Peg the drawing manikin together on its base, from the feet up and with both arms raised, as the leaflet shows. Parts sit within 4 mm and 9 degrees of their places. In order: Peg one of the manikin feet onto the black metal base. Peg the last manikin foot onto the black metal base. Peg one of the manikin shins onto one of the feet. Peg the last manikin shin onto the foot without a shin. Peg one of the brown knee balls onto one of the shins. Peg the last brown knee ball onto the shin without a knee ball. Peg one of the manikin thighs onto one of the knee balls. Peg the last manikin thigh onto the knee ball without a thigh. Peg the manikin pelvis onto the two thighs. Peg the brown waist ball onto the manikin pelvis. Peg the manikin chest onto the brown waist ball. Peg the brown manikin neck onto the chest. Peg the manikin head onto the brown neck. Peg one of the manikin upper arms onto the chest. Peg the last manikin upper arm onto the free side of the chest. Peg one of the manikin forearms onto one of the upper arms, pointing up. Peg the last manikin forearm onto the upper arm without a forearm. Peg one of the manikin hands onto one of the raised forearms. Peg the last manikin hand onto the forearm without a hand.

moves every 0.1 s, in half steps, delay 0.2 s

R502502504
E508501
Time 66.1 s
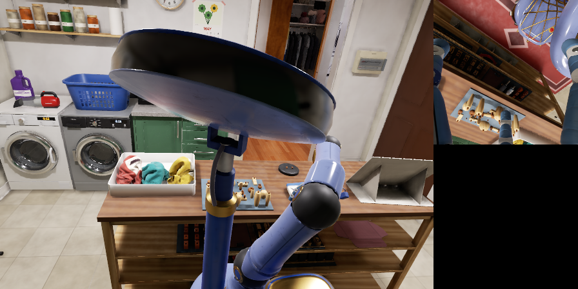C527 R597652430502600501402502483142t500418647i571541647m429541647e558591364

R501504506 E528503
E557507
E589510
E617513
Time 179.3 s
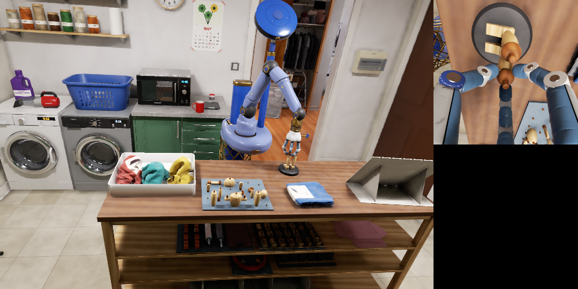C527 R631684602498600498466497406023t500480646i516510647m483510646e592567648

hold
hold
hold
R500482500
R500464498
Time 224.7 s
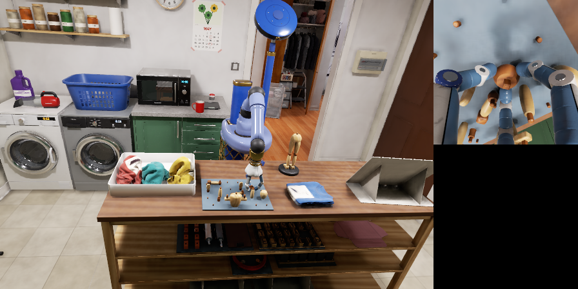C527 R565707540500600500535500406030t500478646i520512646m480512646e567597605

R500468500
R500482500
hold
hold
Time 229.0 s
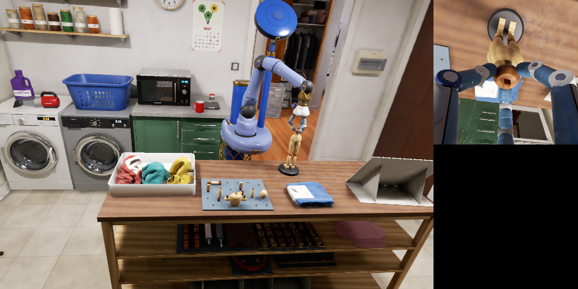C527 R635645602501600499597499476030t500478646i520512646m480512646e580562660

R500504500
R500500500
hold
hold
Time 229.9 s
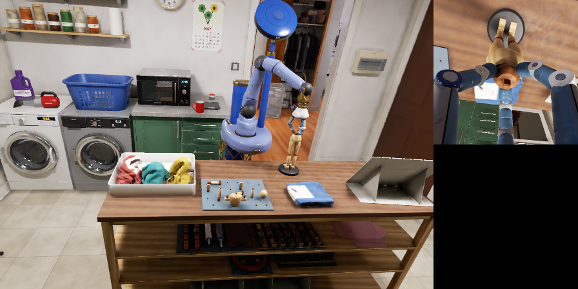C527 R635648602501600499597499476030t500478646i521512646m480511646e580562659

R500500500t500498500i502501500m499501500
Rt500498500i502501500m498501500
Rt500494500i504502500m496502500
Rm496502500
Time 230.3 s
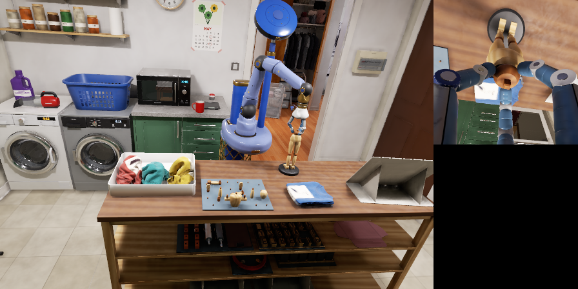C527 R635648602501600499597499476034t500476646i522513646m478513646e580562659

Rt500496500m497502500
Rt500498500
hold
hold
R502484500
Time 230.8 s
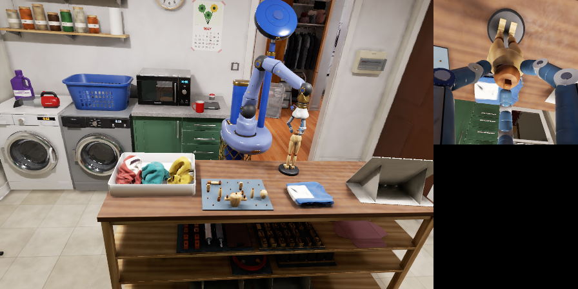C527 R635648602501600499597499476044t500470646i526515646m474515646e580562659

R502466500
R500446500
R495434495500502500500t500496500i503502500m497502500
R482442481500510502500t500492500i507504500m493504500
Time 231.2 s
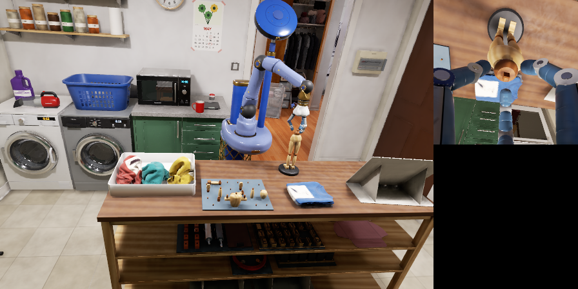C527 R635643602501600499597499476044t500470646i526515646m474515646e580562660

R469458465500516502500
R456488455500518500500
R446514450498520500500
R441530445498524502500
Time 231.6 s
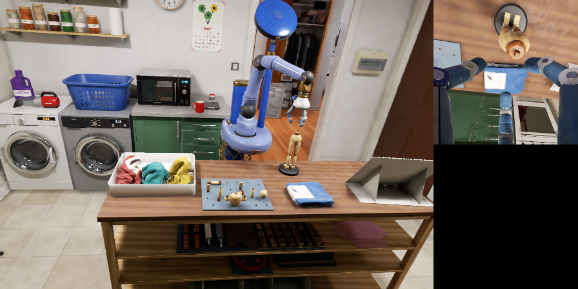C527 R630632596501600498595499468058t500463646i532518646m468518647e579562661

R436540438496526501500
R431542434496526499500
R431540432496526499500
R433540432496526499500
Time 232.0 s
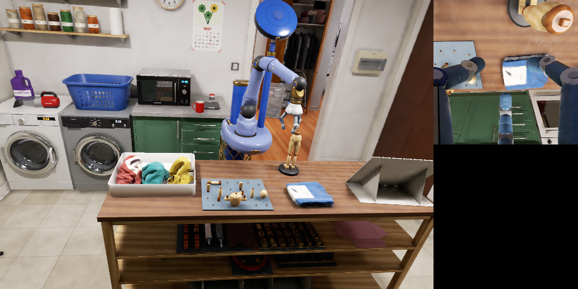C527 R616639584500600497587498451060t500462646i533519646m467519647e578562657

R433540434496526499500
R433540432496528501500
R433540432494526501500
R433540432494526499500
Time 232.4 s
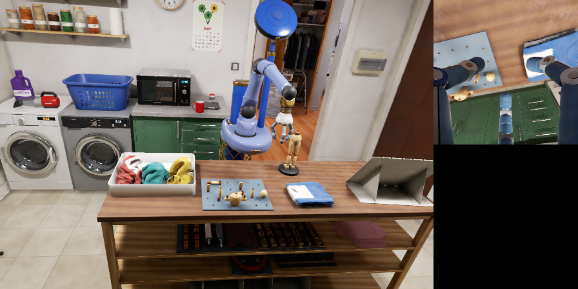C527 R601648568500600495576497435060t500462646i533519646m467519647e576565648

R433538432494526499500
R433540430494526499500
R431542430496528499500
R431540432496528497500
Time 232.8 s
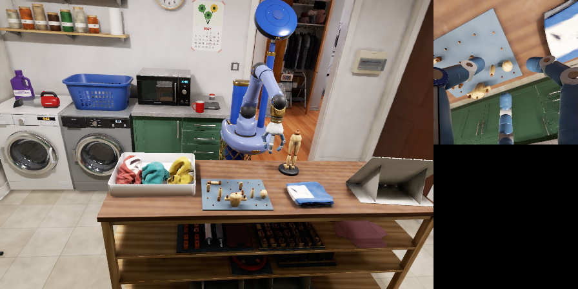C527 R586657553499600492561495421060t500462646i533519646m467519647e574570637

R431538434494526497500
R429538433494526499500
R431540432494526499500
R433540428494526497500
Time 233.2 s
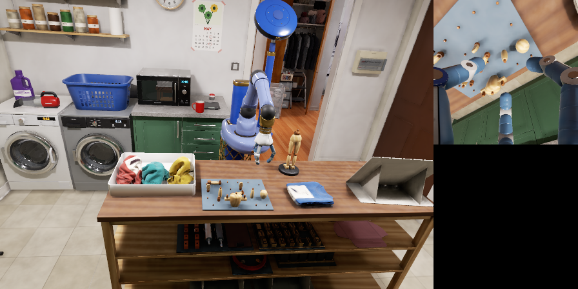C527 R570666538499600491543492410060t500462646i533519646m467519647e570578624

R435538430494526497500
R437538432494526499500
R437538432492526499500
R446534440494522497500
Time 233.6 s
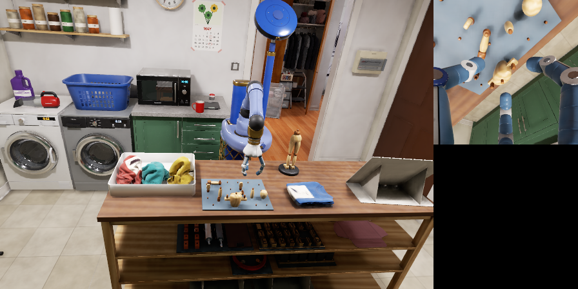C527 R555675523498599489524489403060t500462646i533519646m467519647e565591611

R454530451494518497500
R467534463494514499500
R477538475496508499500
R488534486
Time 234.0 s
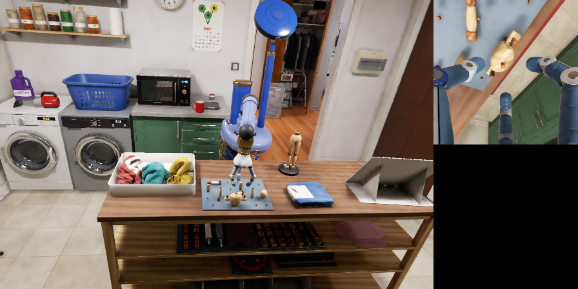C527 R543682511498599486508486401060t500462646i533519646m467519647e559608600

R497526493
R500514498
hold
hold
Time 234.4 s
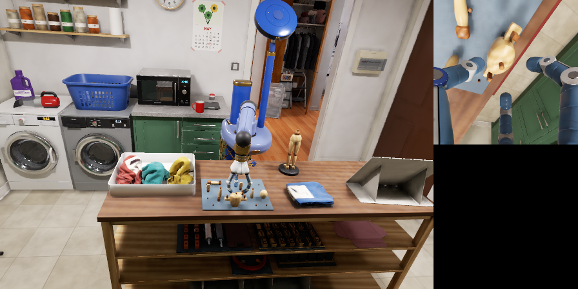C527 R541689508498599485506485401060t500462646i533519646m467519647e557616597

hold
R500512502
R498526502
R498542502
R500550502
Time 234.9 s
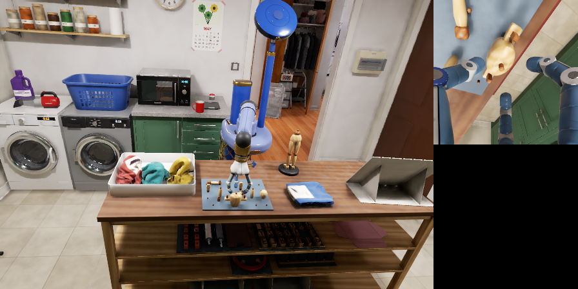C527 R541690509498599485506485401060t500462646i533519646m467519647e557616597

R500540500
R500524500
R500510500
hold
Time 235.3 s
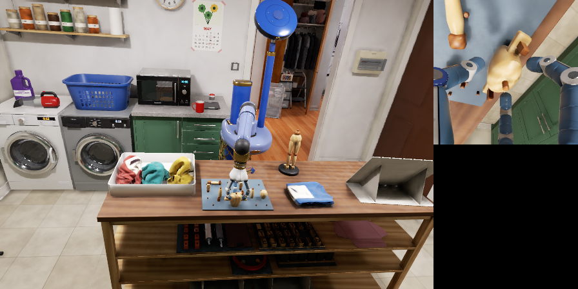C527 R541700509498599485506485401060t500462646i533519646m467519647e557619596

hold
Rt500505500i496498500m505497500
Rt500510500i491495500m509495500
Rt500502500i496498500m504498499
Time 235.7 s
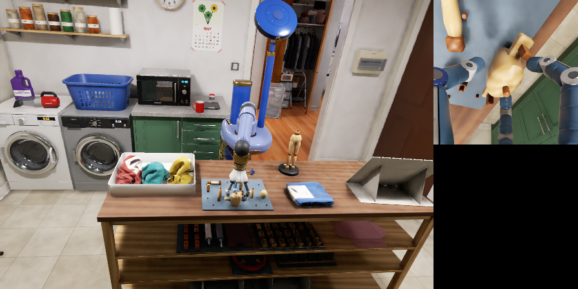C527 R541701509498599485506485401060t500462646i533519646m467519647e557620596

Rt500500501i500500501m501500500
Rt500503500i501500500m500499500
Rt500504499i496498499m504497499
Rt500507498i491495497m509495497
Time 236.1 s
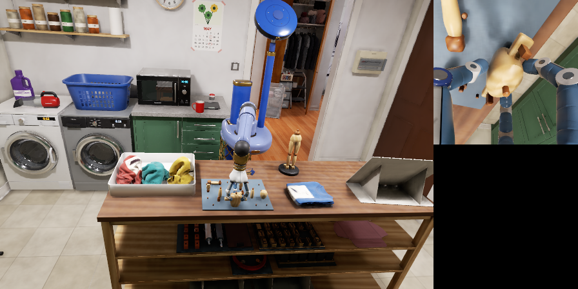C527 R541701509498599485506485401050t500466647i528516647m472517646e557620596

Rt500499500i496498500m500501500
Rt500503500i499499500m502499500
R500494500t500507498i495497498m506496498
R498490500t500509497i493495497m509494497
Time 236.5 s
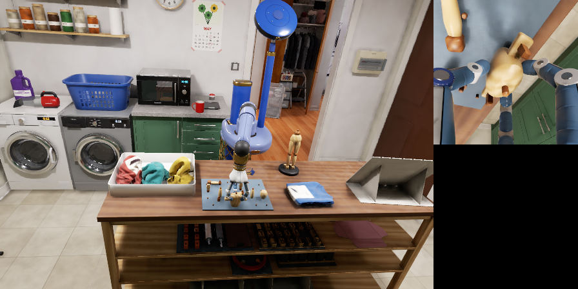C527 R541701509498599485506485401046t500469646i526515646m473516646e557620596

R498484500m508494497
R500476500t500508498i493494498
R500464500m508493498
R498460500
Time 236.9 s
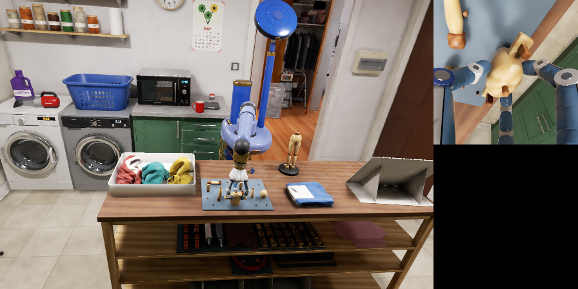C527 R540699509498599485506485401043t500470646i525515646m475515646e557619596

R498464502
R500474502
R500488502
hold
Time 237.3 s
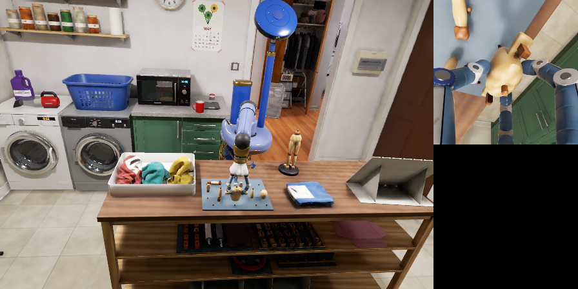C527 R540691509498599485506485401043t500470647i525515646m475515647e557616597

hold
Rt500509497m507493497
R505496505
R514488514
R528474528
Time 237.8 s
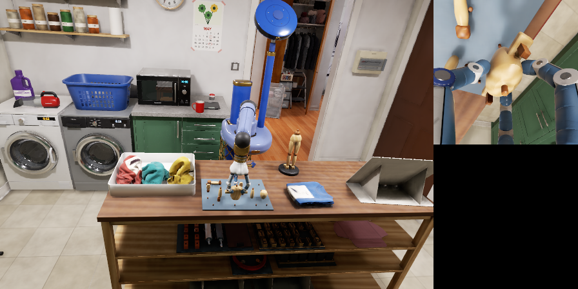C527 R540690509498599485506485401043t500469647i525514646m475515647e557615597

R548460545502502500500
R561450557
R563446566
R563446568i494494497
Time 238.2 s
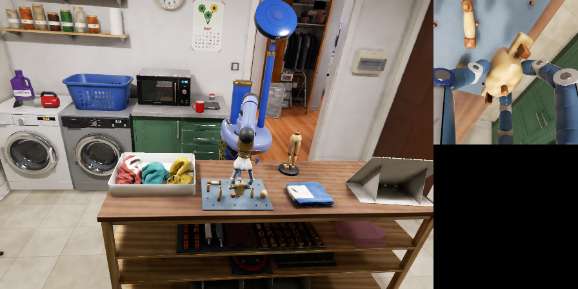C527 R547685515497599485505485401043t500469647i525515646m475514647e561603602

R566448564
R568450562
R569448566
R567446566
